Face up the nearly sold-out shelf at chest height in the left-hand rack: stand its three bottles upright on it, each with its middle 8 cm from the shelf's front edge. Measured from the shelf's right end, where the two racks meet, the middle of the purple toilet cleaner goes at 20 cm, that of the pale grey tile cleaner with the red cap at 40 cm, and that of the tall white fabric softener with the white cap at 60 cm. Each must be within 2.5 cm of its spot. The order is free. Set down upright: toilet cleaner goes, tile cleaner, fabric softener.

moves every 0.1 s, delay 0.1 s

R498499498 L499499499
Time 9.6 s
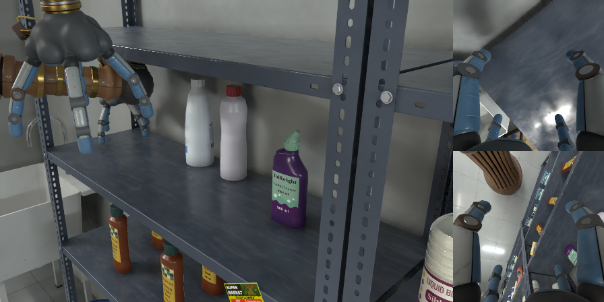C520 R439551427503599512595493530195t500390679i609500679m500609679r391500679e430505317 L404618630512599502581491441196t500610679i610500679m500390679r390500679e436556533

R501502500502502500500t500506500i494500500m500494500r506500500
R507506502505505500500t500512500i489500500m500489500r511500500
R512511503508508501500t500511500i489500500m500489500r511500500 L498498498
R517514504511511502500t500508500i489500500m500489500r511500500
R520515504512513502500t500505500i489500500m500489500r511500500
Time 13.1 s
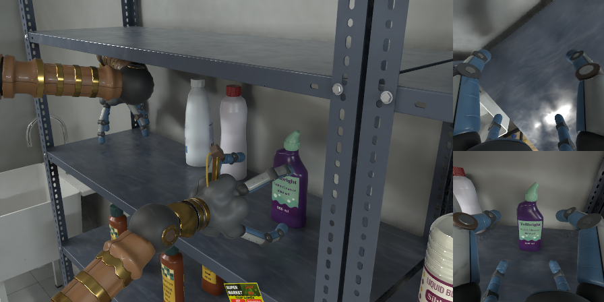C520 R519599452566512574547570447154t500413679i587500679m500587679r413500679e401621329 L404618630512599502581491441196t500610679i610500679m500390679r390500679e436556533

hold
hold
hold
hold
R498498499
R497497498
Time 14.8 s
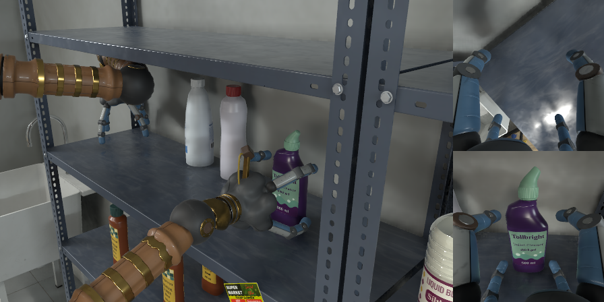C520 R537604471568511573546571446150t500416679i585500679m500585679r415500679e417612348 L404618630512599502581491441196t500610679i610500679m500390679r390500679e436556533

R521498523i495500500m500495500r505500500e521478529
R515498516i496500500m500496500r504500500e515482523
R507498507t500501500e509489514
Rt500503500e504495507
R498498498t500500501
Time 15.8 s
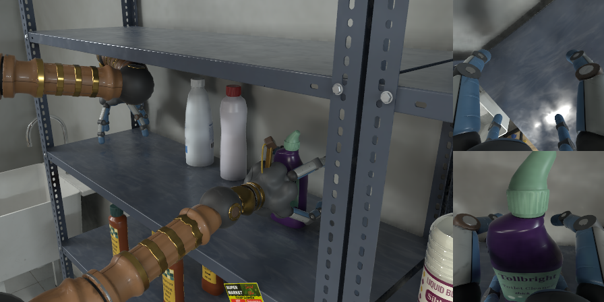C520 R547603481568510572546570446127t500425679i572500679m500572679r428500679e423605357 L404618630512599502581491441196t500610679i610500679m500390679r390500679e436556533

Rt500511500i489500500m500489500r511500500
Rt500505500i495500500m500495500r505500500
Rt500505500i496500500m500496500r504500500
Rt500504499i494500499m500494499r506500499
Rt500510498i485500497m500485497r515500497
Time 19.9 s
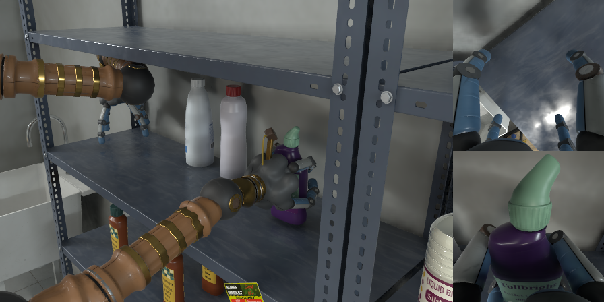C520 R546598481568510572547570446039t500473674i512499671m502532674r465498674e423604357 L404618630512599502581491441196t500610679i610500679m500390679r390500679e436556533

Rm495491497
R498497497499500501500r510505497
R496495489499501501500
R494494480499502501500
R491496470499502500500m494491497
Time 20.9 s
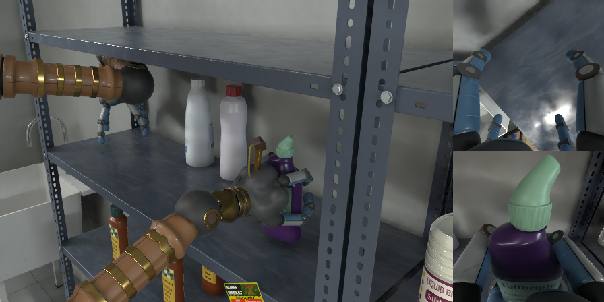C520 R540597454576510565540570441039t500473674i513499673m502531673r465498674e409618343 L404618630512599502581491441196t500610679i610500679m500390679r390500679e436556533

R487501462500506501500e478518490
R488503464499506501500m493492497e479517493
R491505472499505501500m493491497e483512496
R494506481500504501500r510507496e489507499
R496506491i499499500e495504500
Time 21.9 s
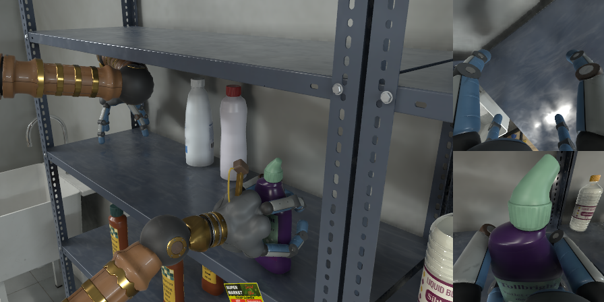C520 R535601437582510556534570437042t500471674i514499673m503533674r463497675e396628339 L404618630512599502581491441196t500610679i610500679m500390679r390500679e436556533

Rt500498500i503500500m498502500r498501500
Rt500493501i509500502m498507501r493502501
Rt500481503i524500504m497519503r482503503
Rt500472504i535500505m497528504r473503503
Rt500475503i535500504m499525503r474501503
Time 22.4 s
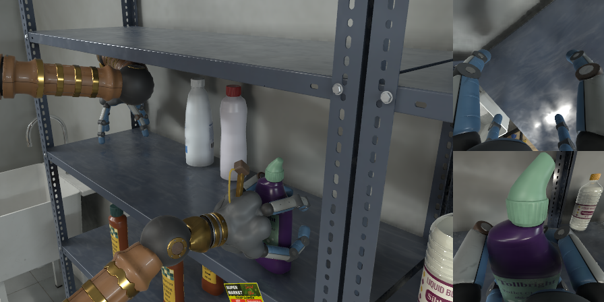C520 R535602437582511556533570437080t500451677i537499677m500551677r445500677e396628339 L404618630512599502581491441196t500610679i610500679m500390679r390500679e436556533

Rt500481502i529500502m500520502r480500501
Rt500485501i523501501m500517501r484500501
Rt500485500i521501500m500518500r484500500
Rt500484500i519500500m500518500r483500500
Rt500486500i516500500m500515500r485500500
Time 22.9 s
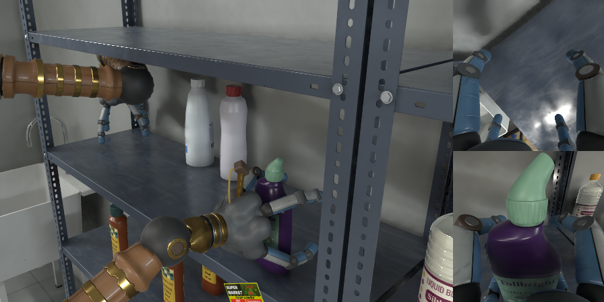C520 R535602437582511556534570437140t500422679i577500679m500581679r415500679e396628339 L404618630512599502581491441196t500610679i610500679m500390679r390500679e436556533

Rm500508500r492500500
Rm500501500r499500500
Rm500498500r503500500
R496498497r504500500
R487496491r504500500
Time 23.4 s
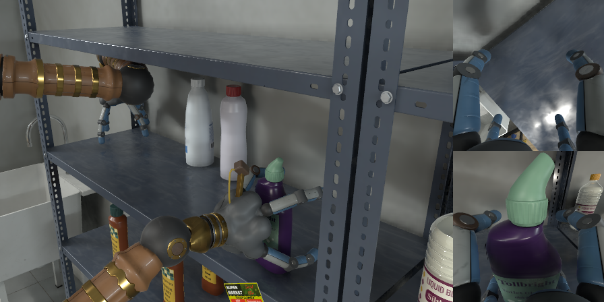C520 R534602437582511556534570437154t500414679i586500679m500587679r410500679e396628339 L404618630512599502581491441196t500610679i610500679m500390679r390500679e436556533

R477493485
R465490480500501500500
R457489477500502500500e466518498
R453489481500502500500e463520504
R453490490500503500500t500502500i498500500m500497500r503500500e463520513
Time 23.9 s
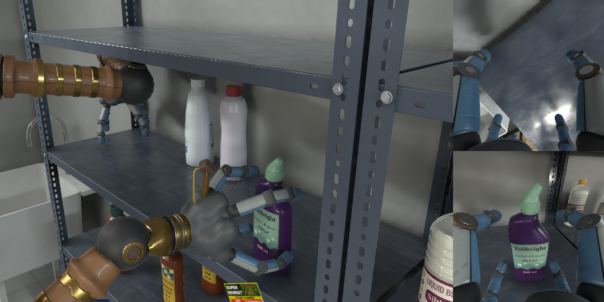C520 R515597426584511554532571437154t500414679i586500679m500587679r413500679e378638339 L404618630512599502581491441196t500610679i610500679m500390679r390500679e436556533

R456492506t500504500i496500500m500495500r504500500e469517520
R461494520r505500500e478512521
R468498533500498500500t500503500i496500500m500496500r504500500e489506518
R475500542500496500500r503500500e500502514
R480500546500495500500t500498500i499500500r501500500e510498510
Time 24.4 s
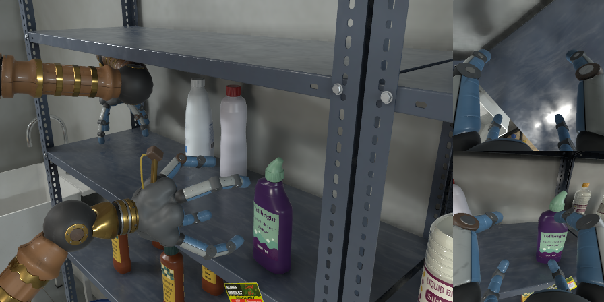C520 R496595440583511555533570437144t500418679i581500679m500582679r418500679e367644349 L404618630512599502581491441196t500610679i610500679m500390679r390500679e436556533

R484500547500494500500t500503500i492500500m500492500r508500500e516495507
R487500547501493499500t500501500i499500500m500499500r501500500e521493505
R489501548501492499500t500505500i493500500m500494500r507500500e525491505
R490502549500492500500t500499500i503500500m500503500r497500500e529489506
R492501549500492500500t500499500e531487508
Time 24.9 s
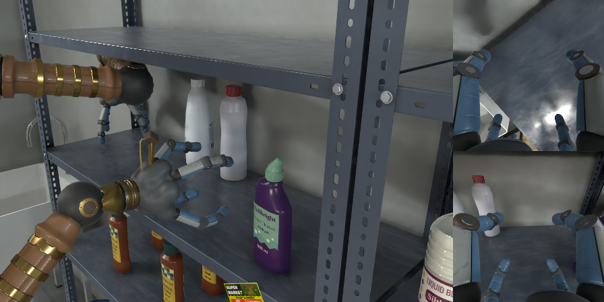C520 R490596468575511565540570442136t500421679i576500679m500577679r424500679e378640353 L404618630512599502581491441196t500610679i610500679m500390679r390500679e436556533

R494501549500491500500e532485510
R495502549500491500500e527486517
R497502549500492500500e524487522
R498501548500492500500e525486523
R499500547501492499500e522486527
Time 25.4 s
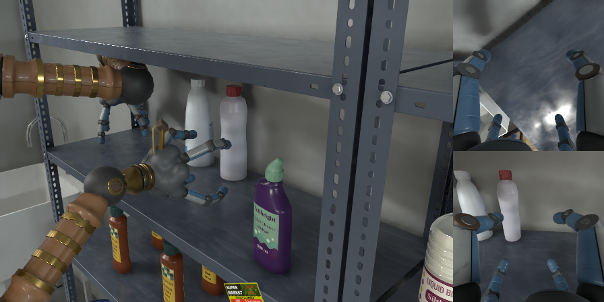C520 R488597497564511576549570448141t500419679i580500679m500580679r420500679e392633363 L404618630512599502581491441196t500610679i610500679m500390679r390500679e436556533

R501500544501494499500
R502500537500496500500
R502500529500497500500
R502499519e507493518
R502499509e501497515
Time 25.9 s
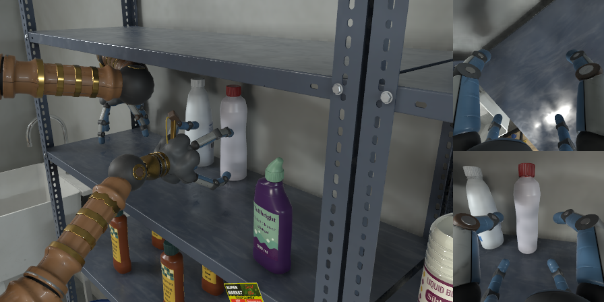C520 R490597517558510580553570452141t500419679i580500679m500580679r420500679e399627375 L404618630512599502581491441196t500610679i610500679m500390679r390500679e436556533

R500500502e501498508
R499499499e502498503
Re502498502
hold
hold
R500499500
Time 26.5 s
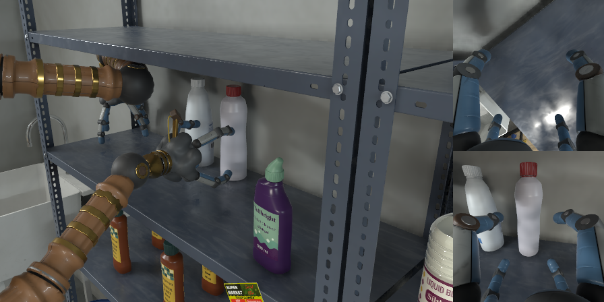C520 R490597518559510580553570453141t500419679i580500679m500580679r420500679e399628377 L404618630512599502581491441196t500610679i610500679m500390679r390500679e436556533

R504499505500499500500
R510498512500498500500
R516499519500498500500
R520499524500498500500t500504500i498500500m500497500r502500500
R520499527500498500500t500506500i496500500m500495500r505500500
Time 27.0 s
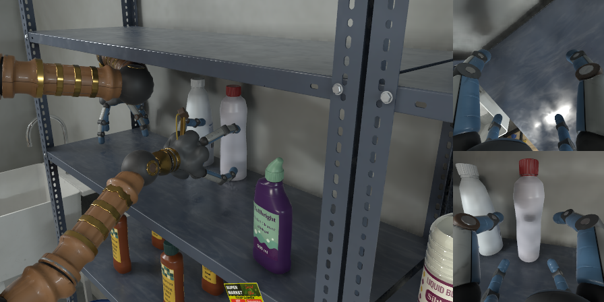C520 R496598526556510582554570454141t500419679i580500679m500580679r420500679e407620383 L404618630512599502581491441196t500610679i610500679m500390679r390500679e436556533

R519498526i496500500
R513498521t500503500i495500500m500495500r505500500
R507498514t500502500i495500500m500495500r505500500
R503498505t500504500i495500500m500495500r505500500
Rt500504500i495500500m500495500r505500500
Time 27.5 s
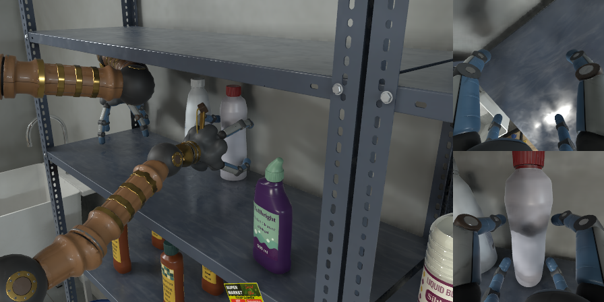C520 R505597538555511583555570455127t500426679i573500679m500573679r427500679e412612392 L404618630512599502581491441196t500610679i610500679m500390679r390500679e436556533

Rt500504500i495500500m500495500r505500500
Rt500505500i495500500m500495500r505500500
Rt500505500i495500500m500495500r505500500
Rt500505500i495500500m500495500r505500500
Rt500505500i495500500m500495500r499500500
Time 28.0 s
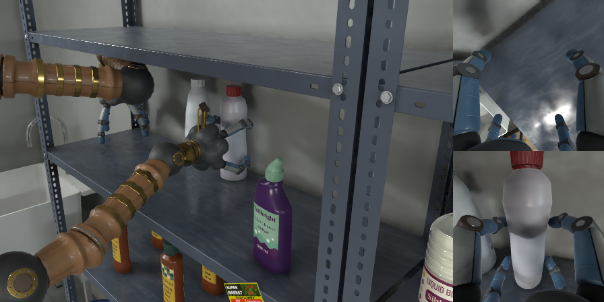C520 R505597538555511583554571455112t500433679i566500679m500565679r433500679e412612392 L404618630512599502581491441196t500610679i610500679m500390679r390500679e436556533

Rt500505500i495500500m500495500r499500500
Rt500505500i495500500m501500500
Rt500501500i495500500m500501500
R498499499i495500500
Rt500505499i494500499m500494499r506500499
Rt500515497i482500496m500480496r520500497
Rt500524493i470499490m500468491r532500492
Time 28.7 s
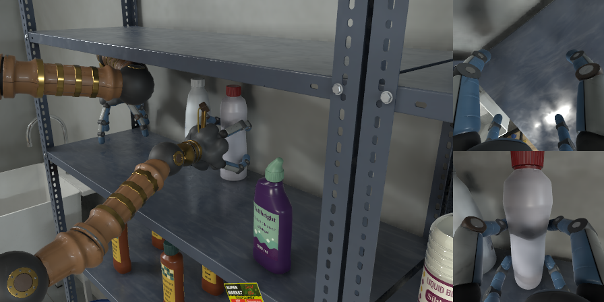C520 R505597538555511583554570454103t500439679i558501679m501562679r435499679e412612392 L404618630512599502581491441196t500610679i610500679m500390679r390500679e436556533

Rt500525493i467498489m498466490r533502491
Rt500524493i470494490m495469491r529505492
Ri472491491m493470491r527507493
Ri473490491m492470491
Ri473489491r527508493
hold
Ri473487490m491470490r527509492
hold
Ri473485490m490470490r527511492
hold
R498494498i473484490m489470491r527512492
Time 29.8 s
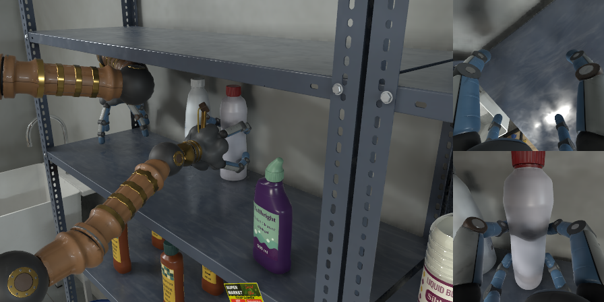C520 R505598538555511583555570454095t500442678i553505677m504557678r441496678e412612392 L404618630512599502581491441196t500610679i610500679m500390679r390500679e436556533

R498490498
R498484498i473482490m488470490r527512492
R498480498
R497483498t500522493i473480490r528513492
hold
